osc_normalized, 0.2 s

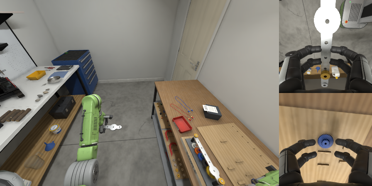R 240 -675 45, 0 0 -100, -27 96 0, 46, tips 18 -31 131, 18 31 131, -18 31 130, -18 -31 130. L 483 269 158, 0 0 -100, -100 -1 0, 18, tips 19 18 129, 18 -16 130, -18 -16 130, -18 17 130. Base. Camera 118 1 778, 77 3 -63, 3 -100 0

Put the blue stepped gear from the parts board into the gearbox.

[0.000, 0.006, -0.119, 0.000, 0.000, 0.000, 0.26, 0.000, 0.000, 0.000, 0.000, 0.000, 0.000, 0.000, 0.000, 0.000, 0.000, 0.000, 0.000, 0.000, 0.000, 0.000, 0.000, 0.000, 0.000, 0.96, 0.000, 0.000, 0.000, 0.000, 0.000, 0.000, 0.000, 0.000, 0.000, 0.000, 0.000, 0.000, 0.000, 0.000, 0.000]
